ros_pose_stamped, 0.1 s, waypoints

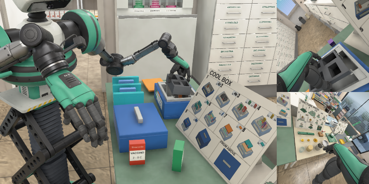R 529 -250 310, 0 0 -100, 100 0 0, 96, tips 15 -12 123, 21 106 124, 4 106 125, -13 107 122, -28 104 102. L 382 512 146, -13 -3 -99, -72 -69 11, 56, tips 15 1 125, 15 -95 126, 6 -45 63, -10 -43 56, -22 -42 51. Base. Camera 922 -587 630, -53 74 -41, 81 59 1
right_pose: {position: {x: 0.5290, y: -0.2498, z: 0.3103}, orientation: {x: 0.707, y: 0.707, z: 0.001, w: 0.001}}
right_gripper: {position: 0.0960}
right_thumb: {thumb_x: 0.0149, thumb_y: -0.0120, thumb_z: 0.1231}
right_index: {index_x: 0.0211, index_y: 0.1057, index_z: 0.1242}
right_middle: {middle_x: 0.0040, middle_y: 0.1062, middle_z: 0.1253}
right_ring: {ring_x: -0.0125, ring_y: 0.1067, ring_z: 0.1216}
right_little: {little_x: -0.0282, little_y: 0.1044, little_z: 0.1022}
left_pose: {position: {x: 0.3817, y: 0.5123, z: 0.1457}, orientation: {x: 0.917, y: -0.394, z: -0.052, w: 0.040}}
left_gripper: {position: 0.0556}
left_thumb: {thumb_x: 0.0151, thumb_y: 0.0010, thumb_z: 0.1247}
left_index: {index_x: 0.0150, index_y: -0.0946, index_z: 0.1257}
left_middle: {middle_x: 0.0065, middle_y: -0.0447, middle_z: 0.0629}
left_ring: {ring_x: -0.0100, ring_y: -0.0430, ring_z: 0.0560}
left_little: {little_x: -0.0217, little_y: -0.0416, little_z: 0.0513}
base: {forward: 0.0000, left: 0.0000, turn_left: 0.000}

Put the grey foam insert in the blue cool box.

right_pose: {position: {x: 0.5290, y: -0.2496, z: 0.3106}, orientation: {x: 0.707, y: 0.707, z: 0.000, w: 0.000}}
left_pose: {position: {x: 0.3826, y: 0.5134, z: 0.1409}, orientation: {x: 0.918, y: -0.392, z: -0.054, w: 0.039}}
left_gripper: {position: 0.0405}
left_thumb: {thumb_x: 0.0160, thumb_y: -0.0310, thumb_z: 0.1240}
left_index: {index_x: 0.0170, index_y: -0.0624, index_z: 0.1250}
left_middle: {middle_x: 0.0065, middle_y: -0.0447, middle_z: 0.0628}
left_ring: {ring_x: -0.0103, ring_y: -0.0424, ring_z: 0.0561}
left_little: {little_x: -0.0211, little_y: -0.0407, little_z: 0.0521}
base: {forward: -0.0003, left: 0.0000, turn_left: 0.000}
